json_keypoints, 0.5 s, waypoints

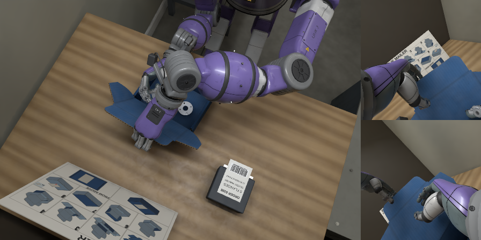R 525 -136 983, 88 46 -12, 47 -87 14, 24, tips 15 27 125, 24 67 125, 6 66 125, -10 40 66. L 633 -102 1057, 2 -6 -100, -97 25 -3, 60, tips 15 -9 124, 21 -84 125, 4 -84 125, -13 -85 121. Base. Camera 784 54 1792, -27 -12 -96, -38 92 -1
{"right": {"points": [419.7, -191.5, 997.0, 514.9, -117.0, 979.6, 535.9, -155.6, 985.9], "thumb": [15.5, 27.0, 124.6], "index": [23.7, 66.6, 125.4], "middle": [6.3, 66.1, 125.4], "ring": [-10.1, 40.2, 65.8]}, "left": {"points": [631.0, -95.1, 1177.2, 594.7, -92.1, 1056.1, 672.0, -112.0, 1058.8], "thumb": [15.0, -9.4, 124.4], "index": [21.1, -84.4, 125.4], "middle": [4.1, -84.1, 125.4], "ring": [-12.6, -85.1, 121.5]}, "base": [0.0, 0.0, 0.000]}

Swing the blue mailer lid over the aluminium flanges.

{"right": {"points": [419.7, -191.4, 997.1, 514.8, -117.0, 979.6, 535.8, -155.5, 986.0], "thumb": [15.3, 27.2, 124.6], "index": [23.7, 66.5, 125.4], "ring": [-10.1, 40.2, 65.9]}, "left": {"points": [586.2, -88.5, 1187.3, 549.7, -85.4, 1066.3, 627.2, -105.4, 1068.8], "thumb": [15.1, -9.7, 124.3], "index": [21.0, -84.6, 125.4], "middle": [4.1, -83.9, 125.3], "ring": [-12.6, -85.5, 121.5]}, "base": [0.2, -0.2, 0.000]}
